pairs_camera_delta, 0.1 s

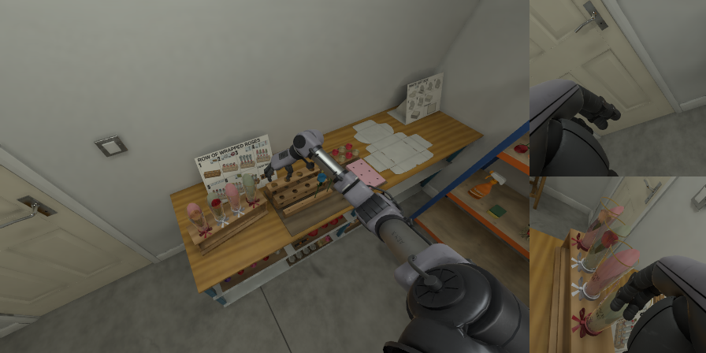R 61 5 869, -2 61 79, -100 4 -6, 61, tips 15 9 124, 24 84 125, 5 85 126, -11 40 66, -27 38 59. L -475 528 464, 0 61 79, 74 53 -41, 96, tips 15 12 123, 26 -105 124, 5 -106 125, -16 -106 122, -40 -102 103. Base. Head -48 52. Camera 1024, 0 -62 -79

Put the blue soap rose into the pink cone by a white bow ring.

R: position x=+37 y=+5 z=+13 rotation rx=+0.1 ry=+0.2 rz=+0.2 grip=+1 thumb thumb_x=+0 thumb_y=+0 thumb_z=+0 index index_x=+0 index_y=-1 index_z=+0 middle middle_x=+0 middle_y=+0 middle_z=+0 ring ring_x=+0 ring_y=+0 ring_z=+0 little little_x=+0 little_y=+0 little_z=-1 | L: position x=+0 y=+0 z=+0 rotation rx=-0.1 ry=-0.1 rz=+0.0 | base forward=+0 left=+0 turn_left=+0.0
